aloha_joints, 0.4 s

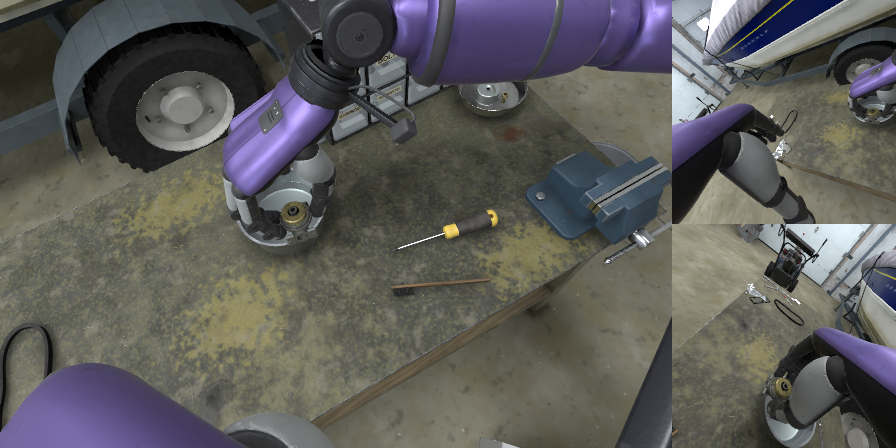R joints 35 47 -28 92 66 -66 -17, 799 -468 152, -2 1 -100, 81 59 -1, 46, tips 26 42 218, 42 114 219, 11 113 219, -18 75 98, -39 73 89. L joints 77 -1 -66 105 37 -117 80, 650 -128 445, 0 0 -100, -100 0 0, 168, tips 26 18 216, 37 -182 218, 7 -183 219, -22 -184 213, -49 -181 180. Torso joints 453. Camera 560 -166 771, 23 -43 -87, -95 -29 -11
[1.345, -0.016, -1.154, 1.832, 0.647, -2.040, 1.400, 1.00, 0.026, 0.018, 0.216, 0.037, -0.182, 0.218, 0.007, -0.183, 0.219, -0.022, -0.184, 0.213, -0.049, -0.181, 0.180, 0.611, 0.829, -0.485, 1.601, 1.154, -1.154, -0.301, 0.27, 0.026, 0.042, 0.218, 0.042, 0.114, 0.219, 0.011, 0.113, 0.219, -0.018, 0.075, 0.098, -0.039, 0.073, 0.089, 0.453]

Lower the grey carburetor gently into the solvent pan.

[1.345, -0.016, -1.153, 1.832, 0.648, -2.040, 1.400, 1.00, 0.026, 0.018, 0.216, 0.037, -0.182, 0.218, 0.007, -0.183, 0.219, -0.022, -0.184, 0.213, -0.049, -0.181, 0.180, 0.632, 0.801, -0.474, 1.525, 0.986, -1.109, -0.105, 0.18, 0.027, 0.059, 0.214, 0.041, 0.106, 0.217, 0.010, 0.104, 0.216, -0.018, 0.075, 0.097, -0.037, 0.072, 0.089, 0.453]
